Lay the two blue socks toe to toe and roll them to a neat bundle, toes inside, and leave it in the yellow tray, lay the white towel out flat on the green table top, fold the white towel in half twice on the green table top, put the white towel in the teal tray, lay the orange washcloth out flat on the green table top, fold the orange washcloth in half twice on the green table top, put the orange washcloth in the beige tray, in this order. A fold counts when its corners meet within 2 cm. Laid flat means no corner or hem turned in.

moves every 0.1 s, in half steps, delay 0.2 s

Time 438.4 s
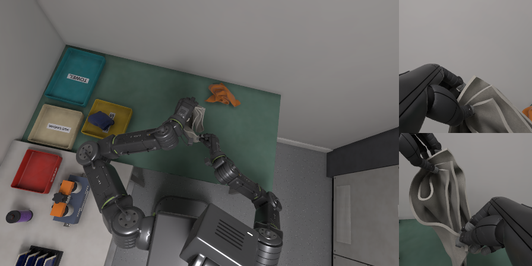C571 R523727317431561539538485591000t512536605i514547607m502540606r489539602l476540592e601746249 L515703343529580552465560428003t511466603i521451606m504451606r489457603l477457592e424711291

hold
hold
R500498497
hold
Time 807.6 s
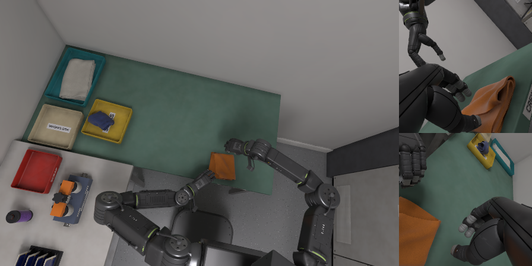C571 R568753309515599505408512538021t513522605i517556605m504556605r489556602l477558592e642707254 L543776279543583535434556449030t512482605i518439606m503439605r489439603l477437592e440723246

R602470462499522527500 L531508481506460492500
R596472462501522526500 L530510482509460492500
R588474461505526522500 L531512487510464494500
R575474462508526519500e559518409 L529512491513468494500
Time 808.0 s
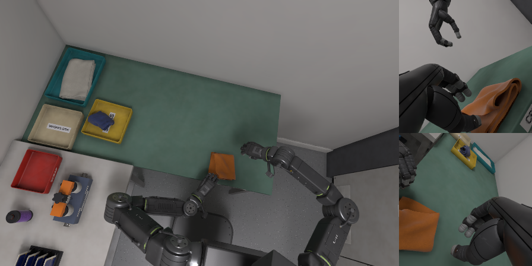C571 R584747304500600505413498548021t513522605i517556605m504556605r489556602l477558592e659708240 L548777276538580547449560438030t512482605i518439606m503439605r489439603l477437592e446735245

R562478462509524513500e530572416 L526510493513472494500e553562476
R557480465509522511500e502616422 L523508496513476494500e548556467
R558484463509524511500e480638422 L523510499513478494500e547554460
R565486460511528509500e468638417 L523514502515476495500e552558453
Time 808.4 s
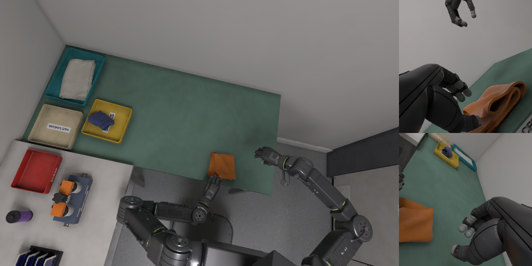C571 R596743298490599510421486559021t513522605i517556605m504556605r489556602l477558592e669712226 L552779275531575558463566434030t512482605i518439606m503439605r489439603l477437592e456746243

R570488453512532511500e463628411 L525516505516474494500e558560448
R571490447512534511500e460610408 L528520508516472494500e565560441
R570492443512534514500e459594406 L530522511516472494500e573556440
R567492443512532514500e456580409 L530524514516470494500e575552440
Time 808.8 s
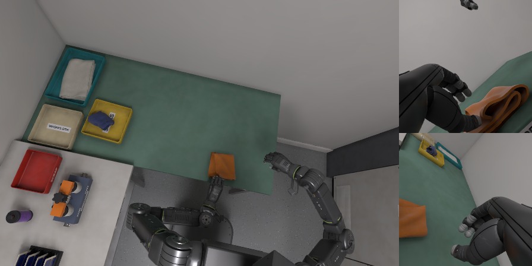C571 R605740292485597518431477568021t513522605i517556605m504556605r489556602l477558592e666733213 L556781276525570567474572435030t512482605i518439606m503439605r489439603l477437592e463755236

R555494450509528511500e460562423 L525520510515474495500
R535498467 L515514505e548524467
R517500483
R505500493500504500500
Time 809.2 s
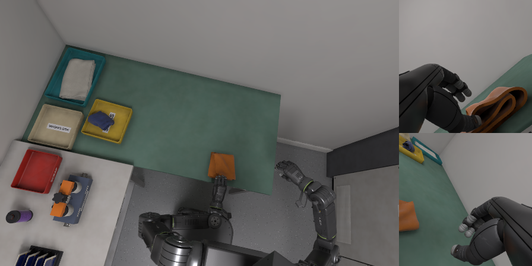C571 R616738284482594528445467577021t513522605i517556605m504556605r489556602l477558592e659746198 L561785279515563576487578439030t512482605i518439606m503439605r489439603l477437592e475764227

hold
hold
hold
hold
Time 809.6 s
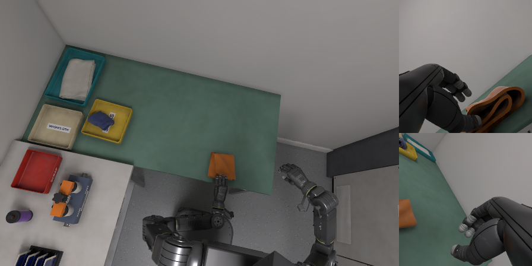C571 R618738282482594529449466579021t513522605i517556605m504556605r489556602l477558592e658748195 L561786279513561578489579440030t512482605i518439606m503439605r489439603l477437592e478765224

hold
R494498500 L497498500
hold
hold
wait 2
